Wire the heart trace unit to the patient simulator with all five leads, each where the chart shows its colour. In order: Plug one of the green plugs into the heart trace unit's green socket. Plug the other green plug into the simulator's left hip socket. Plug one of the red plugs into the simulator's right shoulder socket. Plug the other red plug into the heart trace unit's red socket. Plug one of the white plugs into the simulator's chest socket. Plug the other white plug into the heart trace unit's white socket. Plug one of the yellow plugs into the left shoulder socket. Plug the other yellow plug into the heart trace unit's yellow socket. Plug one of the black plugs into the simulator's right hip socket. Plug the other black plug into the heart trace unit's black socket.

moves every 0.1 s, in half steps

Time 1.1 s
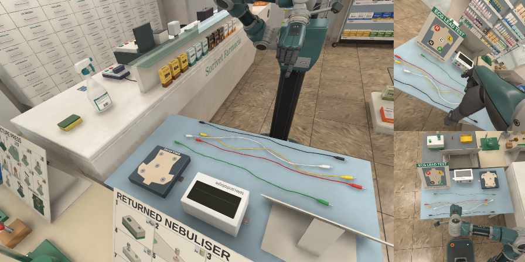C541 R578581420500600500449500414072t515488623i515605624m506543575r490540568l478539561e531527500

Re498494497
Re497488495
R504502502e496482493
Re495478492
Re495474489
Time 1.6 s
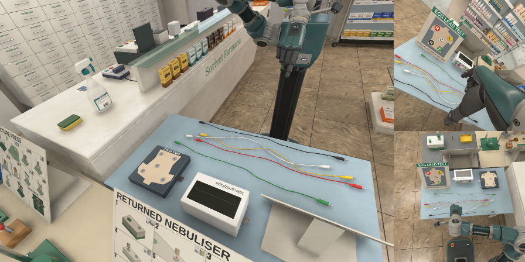C541 R578581420500600500449500414072t515488623i515606624m506543574r490540566l479539560e530523499

Re494470487
Re494470487
R504500500e496470486
Re497472488
R503498501e497476488
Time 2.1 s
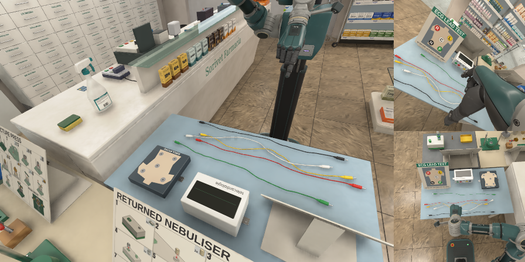C541 R578581420500600500449500414072t515488623i515606624m506543574r490540566l479539560e529515495

Re496480491
hold
Re500492496
hold
hold
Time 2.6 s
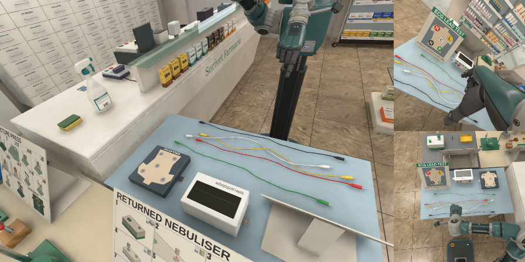C541 R578581420500600500449500414072t515488623i515606624m506543574r490540566l479539560e529512494

hold
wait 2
B503500500
B510500500
B521500500
B531500500
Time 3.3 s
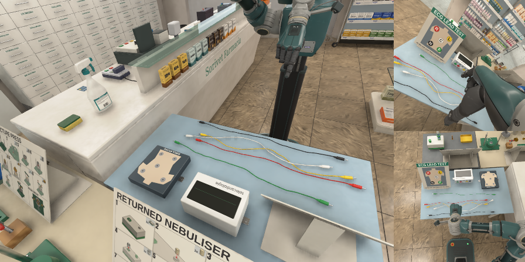C541 R576581417500600500449500414072t515488623i515606624m506543574r490540566l479539560e527512491

B539500500
B546500500
B550500500
B553500500
B553500500
